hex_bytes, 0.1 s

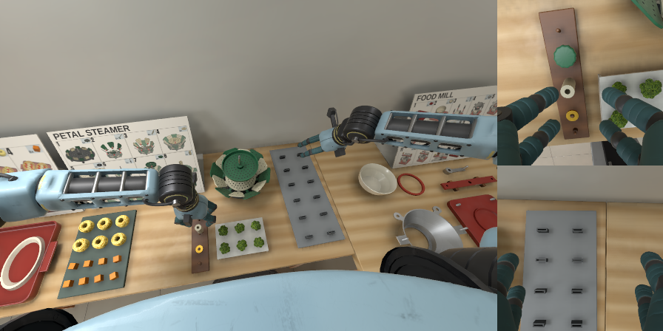R 248 528 414, -8 91 42, 98 0 19, 112, tips 18 -66 131, 19 65 131, -19 65 132, -19 -65 131. L -150 578 182, 0 100 0, 100 0 3, 40, tips 19 28 131, 19 -28 131, -19 -28 131, -19 28 131. Base. Head -9 57. Camera 702, 0 84 54, 100 0 0

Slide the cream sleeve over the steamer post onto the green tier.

8008008008008008000008008008008008008008008008008008008007B17D9874800800800A3D800800800800800800800800800800800800800800800800800
